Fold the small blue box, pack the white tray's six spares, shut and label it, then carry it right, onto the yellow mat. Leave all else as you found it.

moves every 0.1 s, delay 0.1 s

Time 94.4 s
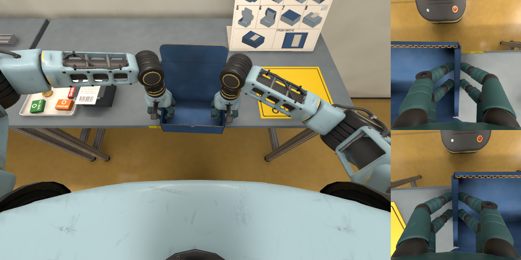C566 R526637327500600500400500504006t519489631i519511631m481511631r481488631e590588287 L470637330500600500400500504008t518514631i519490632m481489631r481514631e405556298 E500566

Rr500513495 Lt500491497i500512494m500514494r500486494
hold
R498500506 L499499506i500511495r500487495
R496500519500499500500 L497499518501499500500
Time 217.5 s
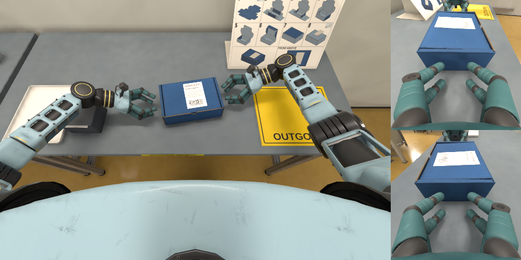C566 R533639353415550485482500598041t519472631i519528631m481528631r481471631e584592287 L456639339585550515518500402040t519528632i519472631m481472631r481528631e389589260 E500566

hold
R493500498 L508501500
R486502496 L515502502
R484502496 L517502502
R488502496 L513501502
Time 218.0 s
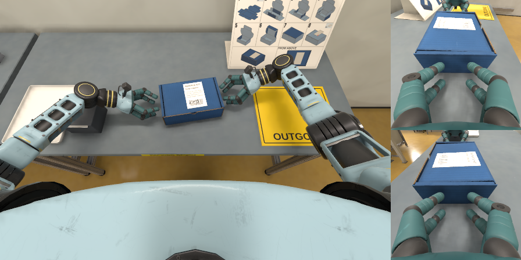C566 R530640353415550485482500598041t519472631i519528631m481528631r481471631e583592287 L459640339585550515518499402040t519528632i519472631m481472631r481528631e390590261 E500566

R493500498500500500500
R493498498 L506498500
R493484498 L506485500
R494469498i500499501 L506469500
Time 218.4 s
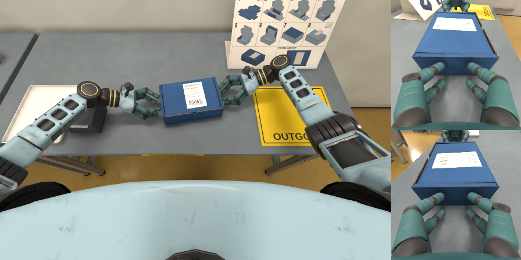C566 R529640353415550484482500598041t518472631i519529630m481528631r481471631e583593287 L460640340585550515517499402040t519528631i519472631m481472631r481528631e391590261 E500566

R494456497 L506456500
R494452497e515493498 L506451499
R494452497 L506451499
R494455497t501500501 L506455499
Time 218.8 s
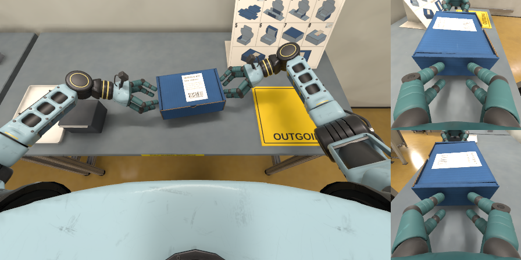C566 R529626353415551485483500598040t518472631i519529631m481528631r481471631e587592285 L460626340585551515518499402040t518528631i519472631m481472631r481528631e387586261 E500566

R494464497 L506463500t501500500
R494474497 L507474499
R494484497i500498501 L506484499
Rt502499500 Lt501500500
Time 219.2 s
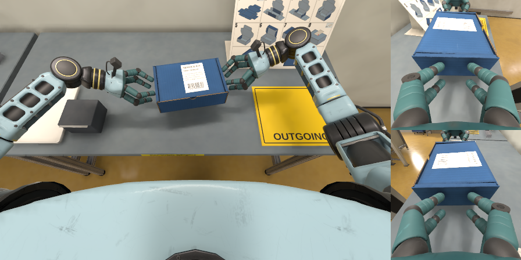C566 R529615353415551485483500598040t518472631i519529631m481528631r481471631e591589285 L460615340585551515518500402040t518528631i519472631m481472631r481528631e384581261 E500566

hold
hold
Li500500501
hold
Li500499501
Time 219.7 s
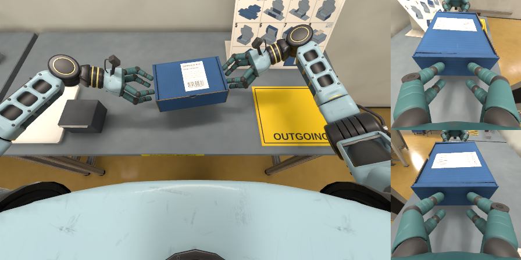C566 R529614353415550485483500598040t519471631i519528631m481528631r481471631e591589285 L460614340585550515518499402040t519528631i519472631m481472631r481528631e384580261 E500566

Rt501501500 B500499500
B500497499
L507499499t501500501i500499501 B500495498
B500494498
B500493498
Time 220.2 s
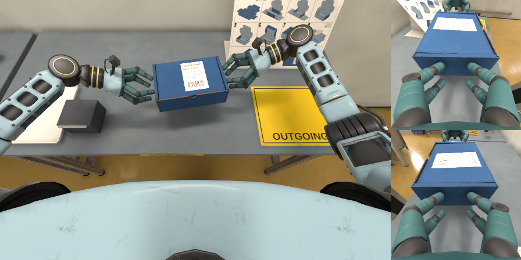C566 R530614353415550485483500599040t519471631i519528631m481528631r481471631e592589285 L460614340585550515518499402040t519528631i519472631m481472631r481528631e384580261 E500566

Rt501501501i500499500 B500491498
Li500499501 B499490497
B499490497
B500490497
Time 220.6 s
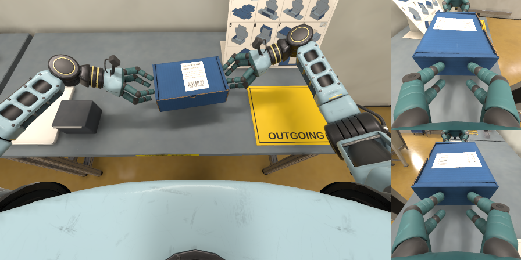C566 R530614352415550485483500598040t519472631i519528631m481528631r481471631e592589285 L460614340585550515518499402040t519528631i519472631m481472631r481528631e384580261 E500566

B500490497
Rt501501500 B500490497
B500491497
B500492497
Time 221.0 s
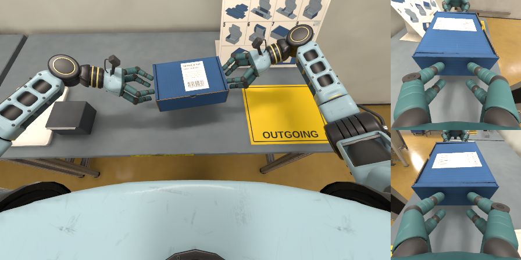C566 R530614353415550485482500598040t519472631i519528631m481528631r481471631e591589285 L460614340585550515518499402040t519528631i519472631m481472631r481528631e384580261 E500566

B500492498
B500493498
B500494498
B500496499
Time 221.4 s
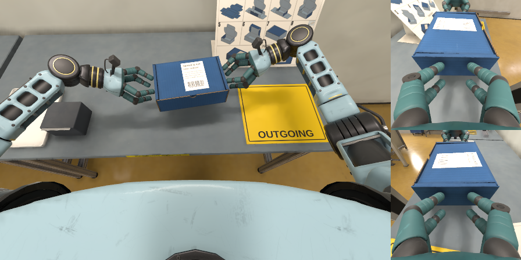C566 R530614353415550485482500598040t519472631i519529631m481528631r481471631e591589285 L460613340585550515518499402040t519528631i519472631m481472631r481528631e384580261 E500566

B500498500
hold
B500499499
Rt500501500 Lt500501501 B499497499
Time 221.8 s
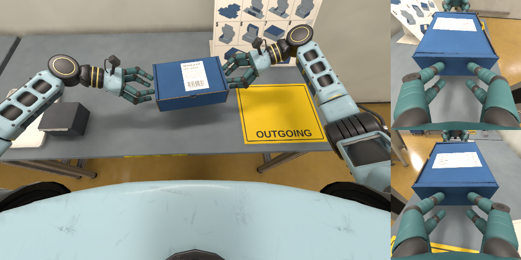C566 R529614353415550485482500598040t519472631i519529631m481528631r481471631e591589285 L460613340585550515518499402040t519528631i519472631m481472631r481528631e384580261 E500566

B499496499
B500495499
Ri500498501 Lt501501501 B500493498
B500492497
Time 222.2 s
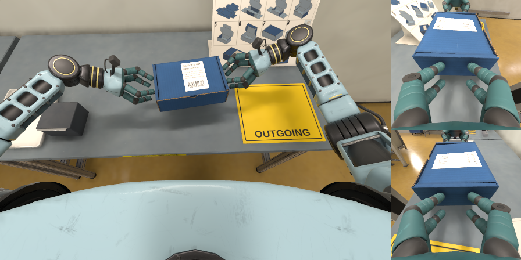C566 R529614353415550485483500598040t518472631i519529631m481528631r481471631e591589285 L460613340585550515518499402040t518528631i519472631m481472631r481528631e384580261 E500566

Rt501500500 Li500499500 B500491497
Rt502500500i500497500 B500490497
Lt501500500 B500490497
B500490497
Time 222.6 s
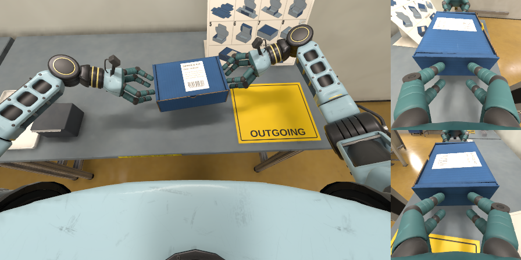C566 R530614353415550485483500599040t518472631i519529631m481528631r481471631e591589285 L460614340585550515518499402040t518529632i519473631m481472631r481528631e384580261 E500566

B500490497
B499491497
Rt501501501 Lt502500500 B499491498
Ri500497501 B500492498
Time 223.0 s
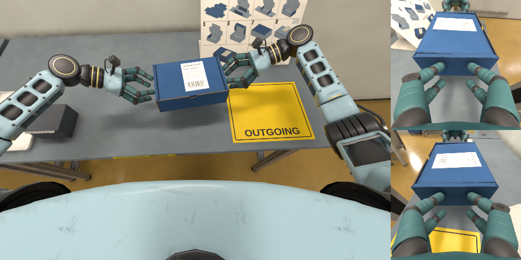C566 R529614353415550485483500598040t519472631i519528631m481528631r481471631e591589285 L460614340585550515517499402040t518528631i519472631m481472631r481528631e384580261 E500566

B500493498
Li500499501 B500495498
Ri500497500 B500496499
hold
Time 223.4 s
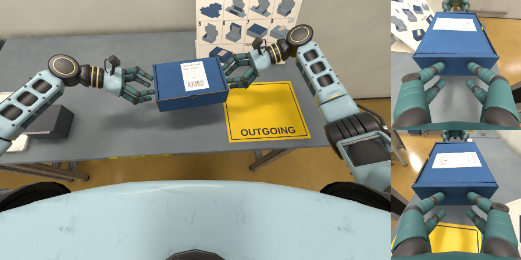C566 R529614353415550485483500598040t519472631i519528632m481528631r481471631e591589285 L460613340585550515517500402040t519528631i519472631m481472631r481528631e384580261 E500566

B500499500
B500499499
Lt501500501 B500497499
B500496499
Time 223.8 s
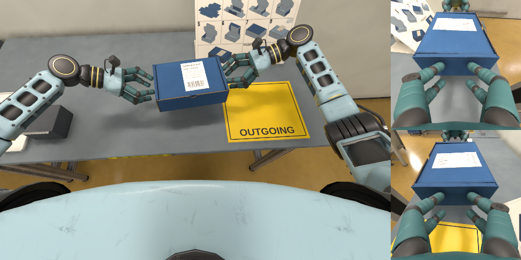C566 R530614353415550485482500598040t519472631i519528631m481528631r481471631e591589285 L460613340585550515517500402040t519528631i519472631m481472631r481528631e384580261 E500566

B500494498
B500493498
Ri500497499 B500492498
Rt501501500 B500491497
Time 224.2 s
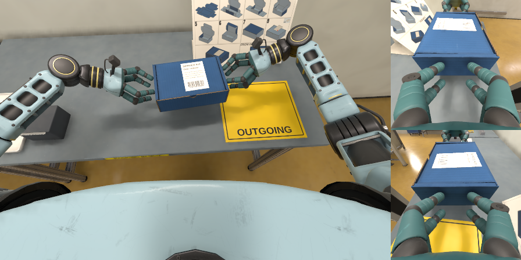C566 R530614353415550485482500598040t519472631i519528631m481528631r481471631e591589285 L460614340585550515517500402040t519528631i519472631m481472631r481528631e384580261 E500566

B499490497
Lt501500500i500499501 B499490497
B500490497
B500490497
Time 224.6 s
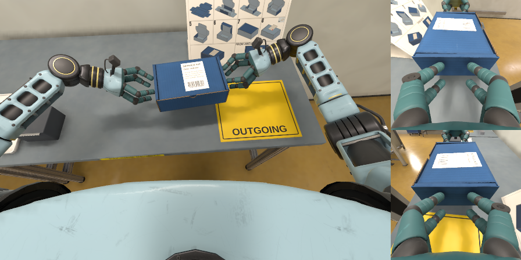C566 R530614352415550484482500598040t519472631i519528631m481528631r481471631e591589285 L460613340585550515517500401040t519528631i519472631m481472631r481528631e384580261 E500566

B500491497
Lt501501501 B500491497
B500492498
Ri500497501 B500493499
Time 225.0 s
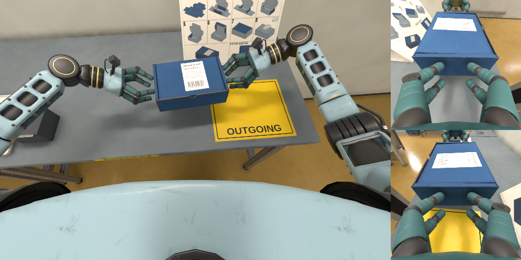C566 R530614353415550485482500598040t519472631i519528631m481528631r481471631e591589285 L460614340585550515518500402040t519527631i519471631m481472631r481528631e384580261 E500566

B500495499
B500496499
Lt501501500
hold
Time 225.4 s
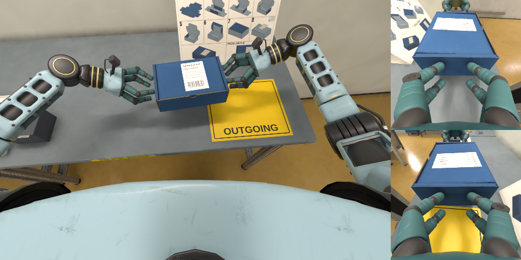C566 R529614353415550485482500598040t519472631i519528631m481528631r481471631e591589285 L460613340585550515518500402040t519528631i519472631m481472631r481528631e384580261 E500566

B500499499
Li500499500 B500497499
Lt501501501 B499496499
B499494498
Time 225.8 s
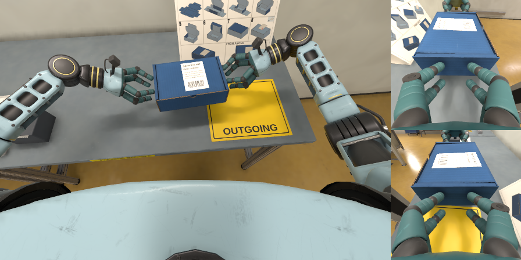C566 R530614353415550485483500598040t519472631i519528631m481528631r481471631e592589285 L460614340585550515518500402040t519528631i519472631m481472631r481528631e384580261 E500566

Rt500501500 B500493497
B500492497
B500491498
Rt501501500 B500490498
